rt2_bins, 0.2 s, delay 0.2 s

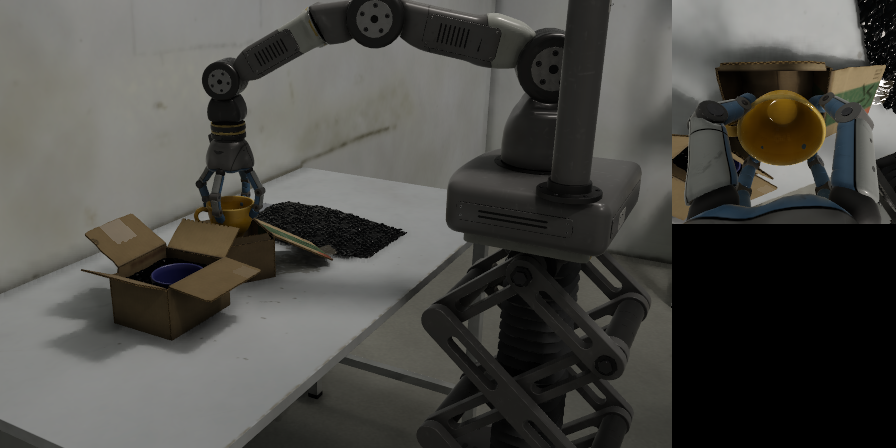R 510 183 121, 0 0 -100, -99 -17 0, 72, tips 0 -47 123, 43 0 123, 0 39 123, -42 0 123. Camera -275 1170 534, 47 -82 -33, -86 -50 0

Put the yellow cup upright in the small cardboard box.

0 128 128 123 128 128 128 140 128 128 128 128 128 127 128 128 128 128 128 128
